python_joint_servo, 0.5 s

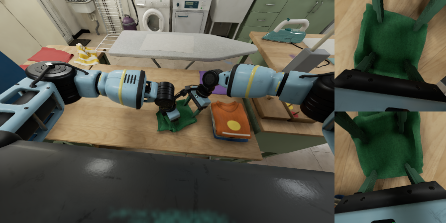R joints 109 25 -111 80 113 -59 -74, 515 -80 822, -18 33 -93, 87 49 0, 76. L joints 104 19 -103 101 68 -65 27, 467 5 826, 18 -18 -97, -87 -49 -7, 80. Torso joints 434. Base. Head 6 57. Camera 168 7 1330, 54 5 -84, 10 -100 0
right.servo_j([1.907, 0.430, -1.931, 1.390, 1.974, -1.029, -1.293])
right.gripper.move(0.076)
left.servo_j([1.819, 0.337, -1.803, 1.770, 1.182, -1.133, 0.469])
left.gripper.move(0.080)
torso.move(0.434)
base.move(0.000, 0.000, 0.000)
head.move(0.099, 1.001)

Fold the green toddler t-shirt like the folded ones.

right.servo_j([1.886, 0.367, -1.903, 1.349, 1.974, -1.123, -1.481])
left.servo_j([1.802, 0.336, -1.811, 1.883, 1.082, -1.217, 0.821])
